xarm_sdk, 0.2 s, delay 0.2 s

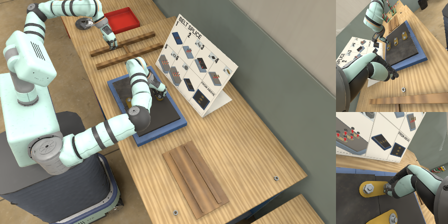R 587 -35 909, 0 0 -100, 71 -71 0, 5, tips 14 27 104, 13 51 105, 6 37 53. L 471 272 1003, -1 1 -100, -42 91 1, 0, tips 11 -47 100, 16 -33 102, 4 -37 103. Base. Camera 290 -717 1887, 25 50 -83, 90 -44 0
right.set_servo_cartesian([586.7, -34.8, 909.5, 179.8, 0.1, 44.9])
right.set_gripper_position(51)
right.move_thumb(13.9, 26.7, 104.0)
right.move_index(13.4, 51.3, 105.5)
right.move_middle(5.8, 37.0, 53.1)
left.set_servo_cartesian([470.6, 271.8, 1003.3, 179.3, -0.4, -155.1])
left.set_gripper_position(0)
left.move_thumb(11.4, -46.6, 99.7)
left.move_index(16.2, -33.0, 101.5)
left.move_middle(3.6, -36.5, 102.5)
base.move(0.0, 0.0, 0.0)

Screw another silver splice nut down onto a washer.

right.set_servo_cartesian([586.0, -35.5, 910.1, 179.9, 0.2, 44.7])
right.set_gripper_position(47)
right.move_thumb(13.5, 26.0, 104.1)
right.move_index(13.4, 51.8, 106.1)
right.move_middle(5.8, 37.0, 53.8)
left.set_servo_cartesian([470.5, 270.9, 1003.7, 179.4, -0.4, -155.1])
left.move_thumb(14.7, -49.9, 98.2)
left.move_index(16.3, -30.9, 100.5)
left.move_middle(3.6, -36.6, 101.9)
